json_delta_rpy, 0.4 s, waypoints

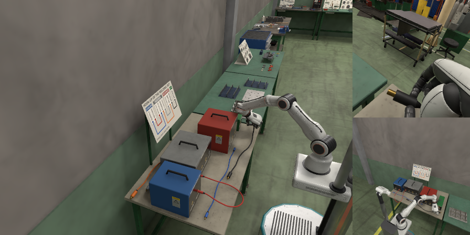R 560 -427 53, 9 -31 -95, -95 -31 1, 7, tips 24 46 154, 25 84 156, 9 64 89, -15 61 79, -31 60 72. Base. Camera 304 1560 1318, 39 -76 -52, -90 -44 -3

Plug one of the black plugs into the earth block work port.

{"arm": {"position": {"x": -0.8, "y": 2.3, "z": 5.2}, "rotation": {"roll": -0.8, "pitch": -0.4, "yaw": 17.4}, "grip": 0.00, "thumb": {"thumb_x": 2.2, "thumb_y": 19.7, "thumb_z": -8.7}, "index": {"index_x": 3.9, "index_y": -19.8, "index_z": -10.8}, "middle": {"middle_x": 0.0, "middle_y": 0.1, "middle_z": -0.4}, "ring": {"ring_x": -0.4, "ring_y": 0.4, "ring_z": -0.2}, "little": {"little_x": 0.9, "little_y": -0.4, "little_z": -0.1}}, "base": {"forward": 0.0, "left": 0.1, "turn_left": 0.0}}
